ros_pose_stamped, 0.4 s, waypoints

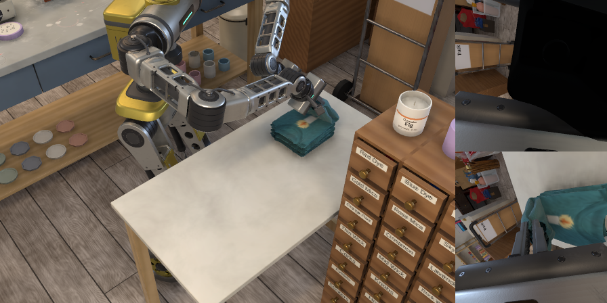R 530 -22 173, 34 58 -74, -42 -62 -67, 7. L 453 30 169, 41 53 -74, -42 -61 -67, 7. Base. Camera 643 -1244 1139, -23 68 -70, 95 30 -2
right_pose: {position: {x: 0.5299, y: -0.0215, z: 0.1733}, orientation: {x: -0.895, y: 0.265, z: -0.085, w: 0.349}}
right_gripper: {position: 0.0071}
left_pose: {position: {x: 0.4526, y: 0.0304, z: 0.1688}, orientation: {x: -0.889, y: 0.284, z: -0.125, w: 0.337}}
left_gripper: {position: 0.0068}
base: {forward: 0.0000, left: 0.0000, turn_left: 0.000}

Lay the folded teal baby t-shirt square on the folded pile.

right_pose: {position: {x: 0.5067, y: -0.0553, z: 0.1290}, orientation: {x: -0.859, y: 0.261, z: -0.111, w: 0.426}}
right_gripper: {position: 0.0061}
left_pose: {position: {x: 0.4298, y: -0.0023, z: 0.1283}, orientation: {x: -0.853, y: 0.276, z: -0.149, w: 0.417}}
left_gripper: {position: 0.0064}
